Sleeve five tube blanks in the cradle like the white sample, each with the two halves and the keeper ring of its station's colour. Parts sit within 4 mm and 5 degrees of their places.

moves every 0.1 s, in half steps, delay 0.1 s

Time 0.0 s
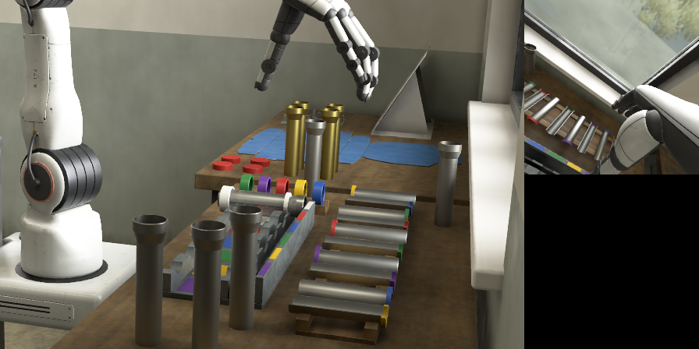C513 R522547594498600499598502478136t521485675i530648677m506649678r482650673l460647646e404512648

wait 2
Ri501500500m501500500r500485502l500497502
Ri503500500m502500500r501441491l502469509
Rm503500500r502417458l509424494
Ri502501500r503434425l510416453
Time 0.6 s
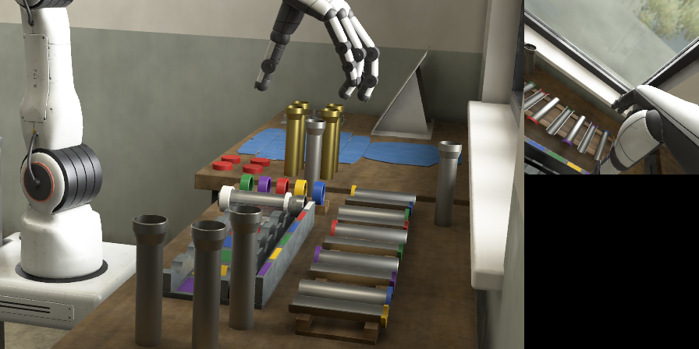C513 R522547594498600499598502478136t521485675i533648677m508649678r483585658l464604654e404512648

Rr502472437l506450436
Rr501496470l501488454
R500500500l500502481
Ri501499500r500500497l501501493
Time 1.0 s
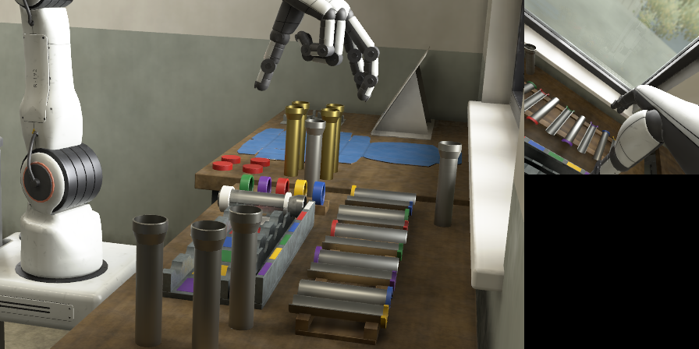C513 R522547594498600499598502478136t521484675i533648677m509649678r485557596l469554589e404512648

R500500504500496500500t500506502i501494501m500494500l501501496
R503502512500490500500t500511501i500490500m500488500
R507506521500484500500t500511501i500494499m500488500
R511510528500478500500t500511500i500496498m500488500
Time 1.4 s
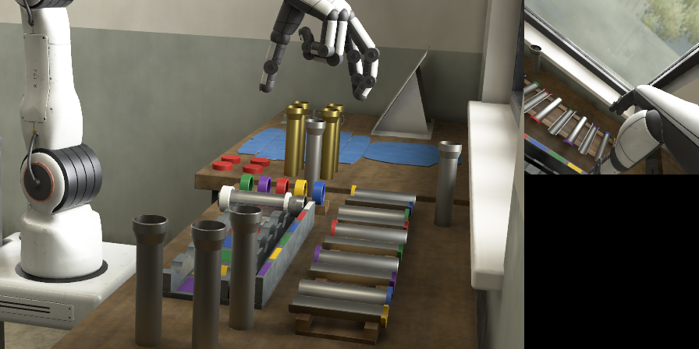C513 R523548596498600498599502485120t522495677i533635679m509638678r485557594l470555585e404512648

R511512534500474500500t500511500i500493499m500488500
R512514541502470499500t500511500i500489500m500488500
R513512542502468499500t500511500i500489500m500488500
R514510540502468499500t500511500i500488500m500488500
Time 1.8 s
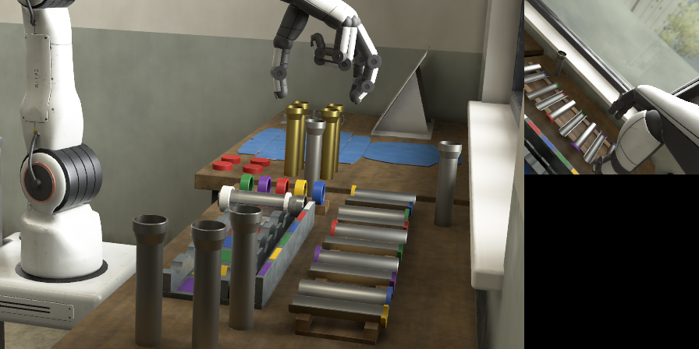C513 R526550605498600497600502507093t522509677i533624678m509622678r485557594l470555585e405512647

R515512542502468499500t500510500i500489500m500488500
R516512543502468499500t500509500i500489500m500495500
R516512543502468499500t500508500i500495500m500496500
R517512543503468501500t500502500i500497500
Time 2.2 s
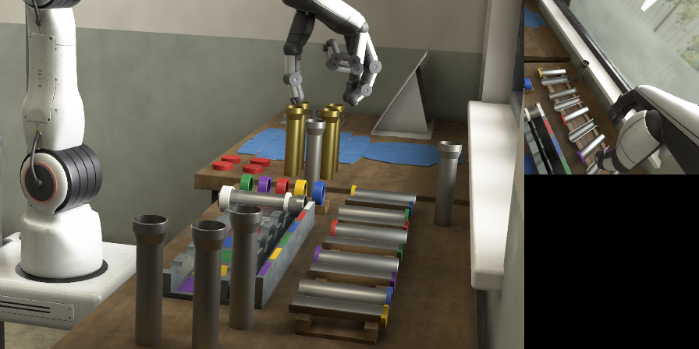C513 R530553615499600497595502532069t522521677i533611678m509612678r485557594l470555585e409511645

R517510541503468501500t500498500m500499500
R514512540500468500500t500504499i500495499m500497499r500501499l500500499
R512512541502468499500t500503500i500499500m500499500r500501500l501500500
R515512542502468499500t500505500i500498500m500497500r500500499l501500499
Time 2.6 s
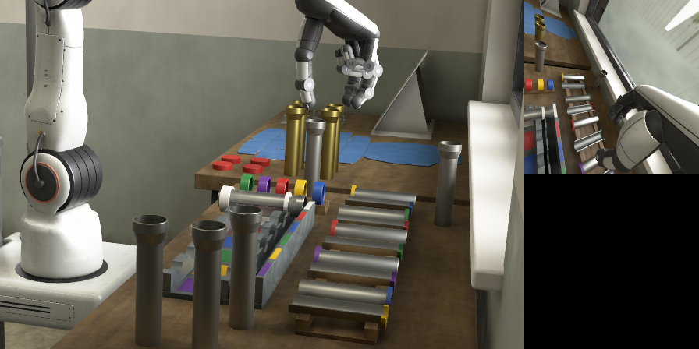C513 R534556624499600497584502555063t522524676i533608678m509609677r486557593l470555584e414511642

R516512539502468499500t500499500i500502500m500501500r500500501l501500500
R514512540503466501500
R514508540503468501500
R512510541503468501500
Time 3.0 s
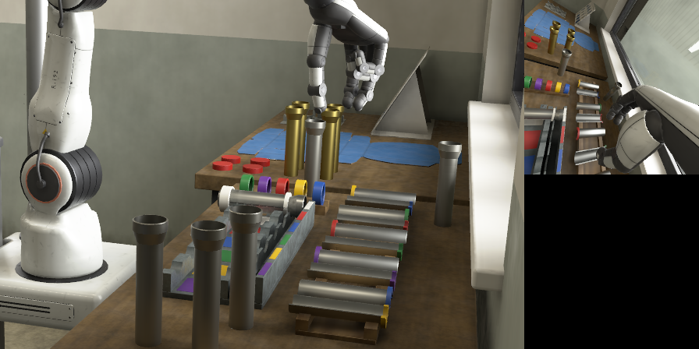C513 R538559633500600497567502574065t522523676i533610678m509610678r486557594l470555584e422512640

R511510539500470500500
R511510534500472500500
R506508528503478501500
R505506520503484501500
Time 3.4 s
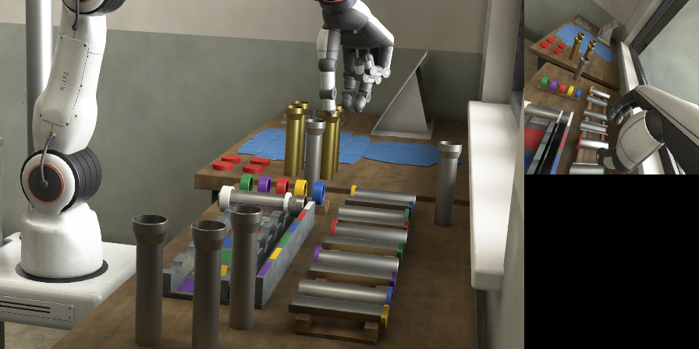C513 R540561641500600497550503586066t521523676i533610678m509610678r486557594l470555584e429513638

R501502513502490499500
hold
hold
hold
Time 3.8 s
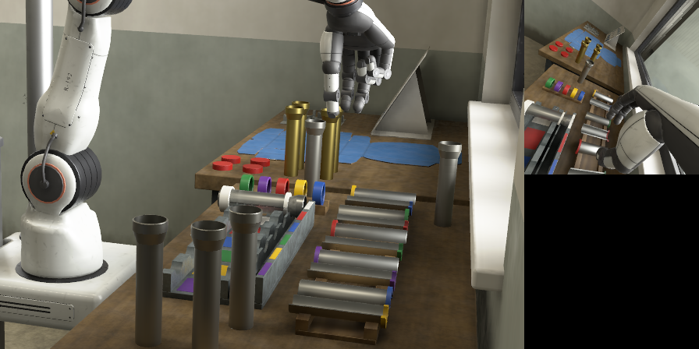C513 R541561643501600497546502589066t521523676i533610678m509610678r486557594l470555584e430513638

hold
hold
R497498499
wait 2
R501506511500498500500t500503500i500497500m500497500
R507518525500496500500t500504500i500499500m500499500
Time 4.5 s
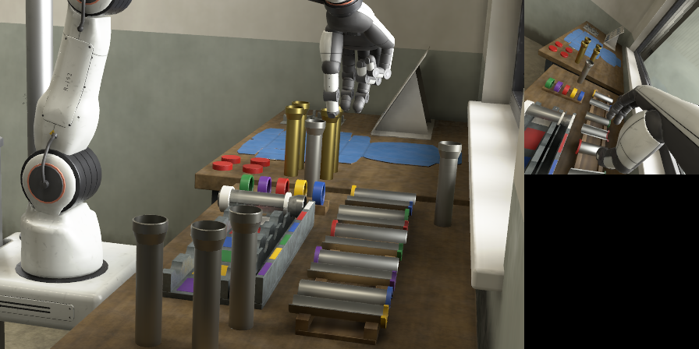C513 R541562644501600498546502589064t522523676i533609678m509609678r486557594l470555584e430513638

R516528539500494500500t501515498i500494499m500494499r500500497l500501497
R523534549500494500500t500501500i500499500m500499500r501500500l500501500
R529540557500492500500t500509499i500494500m500494499r500500498l500500499
R531544563502490499500t499494501i500501501m500501501r500500502l500499502
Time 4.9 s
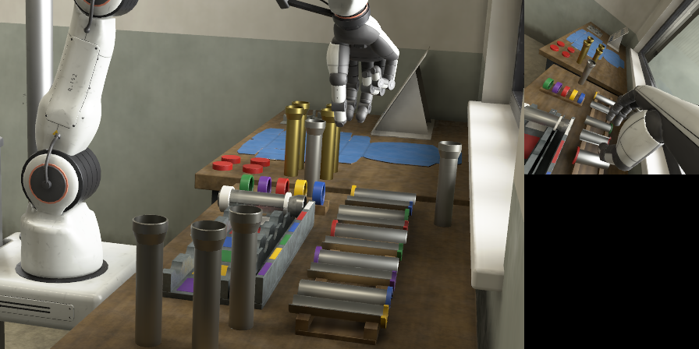C513 R546569655500600497541503591052t522531676i533605678m509605677r486557593l470556583e435514639

R533548562501490497500
R536550563501492497500
R536548565501492497500
R536544563501490497500
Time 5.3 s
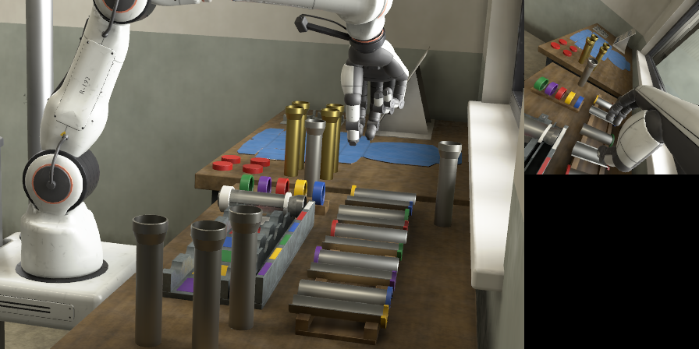C513 R554580668500600497535503594058t521527676i533606678m509606678r486557594l469555585e443517641

R534542564501490497500
R534544564501492497500
R533544566503492497500
R531544563503492497500
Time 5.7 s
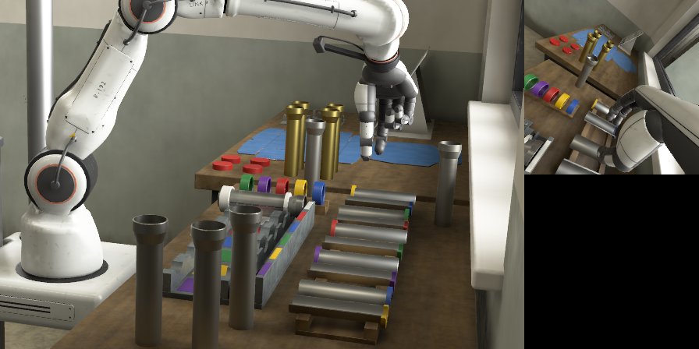C513 R562591683500600496528503596058t521527676i533606678m509606678r486557594l469555585e453522645

R527540558503492497500
R523536551501492497500
R518526540502494499500
R514516526502496499500
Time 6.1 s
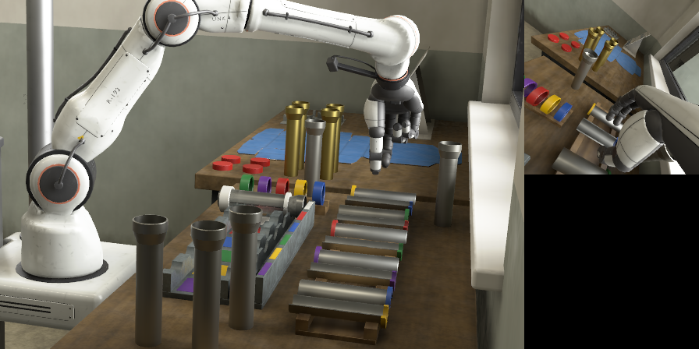C513 R567599695500600497522503597058t521527676i533606678m509606678r486557594l469555585e462527649

R508508512
hold
R497496499
R497496499501500497500
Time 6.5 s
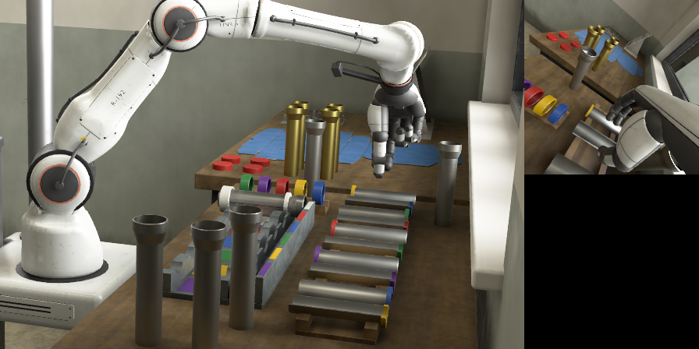C513 R569600697500600497522503598058t521527676i533606678m509606678r486557594l469555585e463528650

hold
hold
R499504498t500502500i500498500m500498500
R500514496t500505500r500500499l501500499
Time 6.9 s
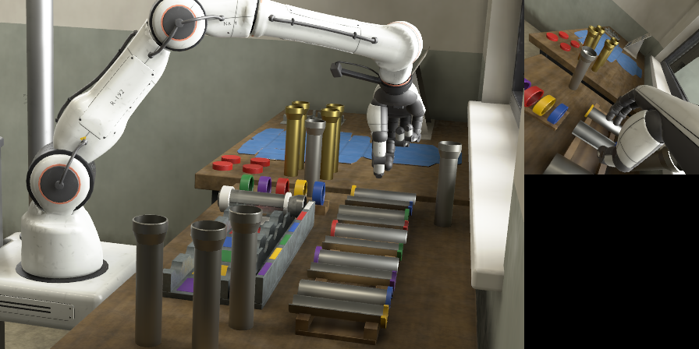C513 R569601697501600497521502598057t521527676i533606678m509606678r486557594l469555585e463528649

R503524497t500502500r499500500l501500500
R506532499502500499500r499500500
R508540498r500500501
R505544497
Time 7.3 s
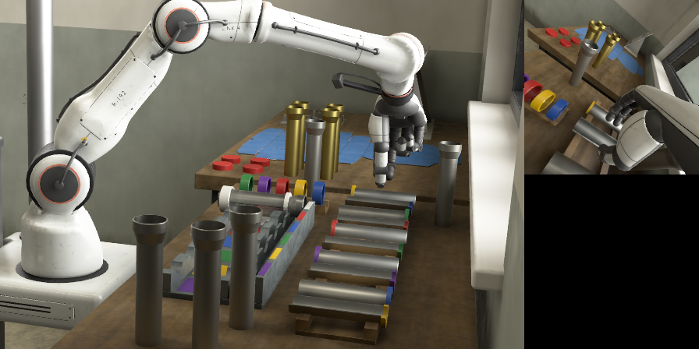C513 R570608697501600498521502598053t521529677i533604678m509604678r485557594l470555585e465529650

R501540497
R497532499
R497524499
R497518497
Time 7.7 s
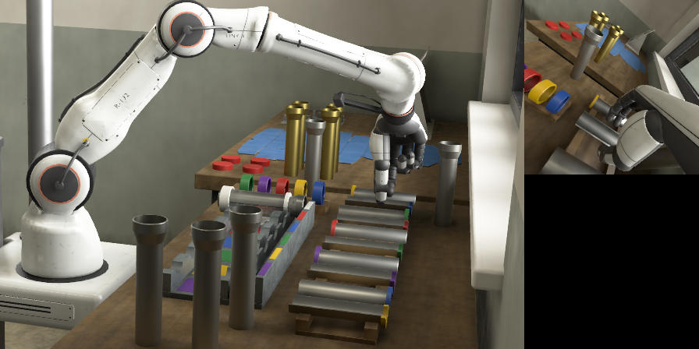C513 R571616696501600498521502598054t521529677i533604678m509604678r486557594l470555585e467530650

hold
hold
hold
hold
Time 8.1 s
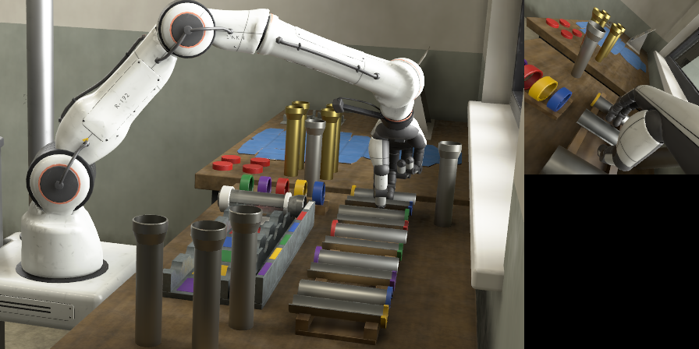C513 R571617696501600498521502598054t521529677i533604678m509604678r486557594l470555585e467530650

Rt500502500i500497500m500497500
Rt500505500i500495500m500495500
Ri500495500m500495500
Rt500504500i500495500m500495500
Rt500504500i500499500m500495500
